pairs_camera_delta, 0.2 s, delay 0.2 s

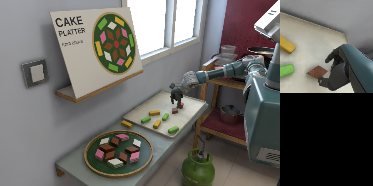R 217 69 1300, -1 91 42, -38 -39 84, 26, tips 15 19 124, 15 75 126, 7 44 74, -10 40 66, -21 39 60. Base. Camera 666, 1 -91 -42

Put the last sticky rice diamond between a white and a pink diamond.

position x=-1 y=+8 z=+1 grip=+5 thumb thumb_x=+0 thumb_y=-3 thumb_z=+0 index index_x=+0 index_y=+3 index_z=+0 middle middle_x=+0 middle_y=+0 middle_z=+0 ring ring_x=+0 ring_y=+1 ring_z=-1 little little_x=+0 little_y=+0 little_z=-1 | base forward=+0 left=+0 turn_left=+0.0
